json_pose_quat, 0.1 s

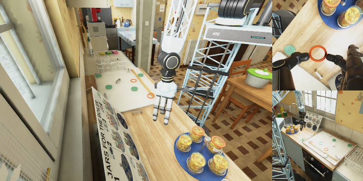R 580 -210 117, 2 13 -99, 100 -5 1, 48, tips 0 -36 158, 30 105 172, 0 35 161, -30 95 177. Camera 1113 -154 589, -75 -34 -57, -43 90 2
{"arm": {"position": [0.580, -0.210, 0.117], "rotation": [0.042, -0.722, -0.688, -0.054], "gripper": 0.048, "thumb": [0.000, -0.036, 0.158], "index": [0.030, 0.105, 0.172], "middle": [0.000, 0.035, 0.161], "ring": [-0.030, 0.095, 0.177]}}

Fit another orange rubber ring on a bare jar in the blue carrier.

{"arm": {"position": [0.625, -0.162, 0.120], "rotation": [0.041, -0.734, -0.675, -0.055], "gripper": 0.033, "thumb": [0.000, -0.033, 0.156], "index": [0.030, 0.109, 0.170], "middle": [0.000, 0.029, 0.159], "ring": [-0.030, 0.094, 0.177]}}
